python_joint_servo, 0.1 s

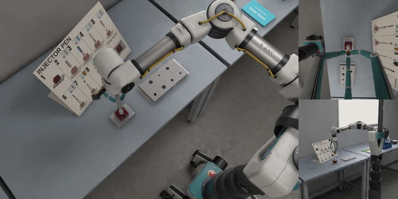R joints 103 3 -101 84 103 -81 112, 577 131 174, 1 0 -100, 84 -55 1, 19, tips 0 -16 199, 14 8 199, -13 8 199. Torso joints 402. Base. Camera 189 381 1208, 27 -30 -92, -75 -67 0
arm.servo_j([1.795, 0.057, -1.771, 1.463, 1.791, -1.411, 1.949])
arm.gripper.move(0.019)
arm.move_thumb(0.000, -0.016, 0.199)
arm.move_index(0.014, 0.008, 0.199)
arm.move_middle(-0.013, 0.008, 0.199)
torso.move(0.402)
base.move(0.000, 0.000, 0.000)

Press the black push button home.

arm.servo_j([1.797, 0.054, -1.767, 1.454, 1.797, -1.419, 1.944])
arm.move_thumb(0.000, -0.016, 0.200)
arm.move_middle(-0.013, 0.008, 0.200)
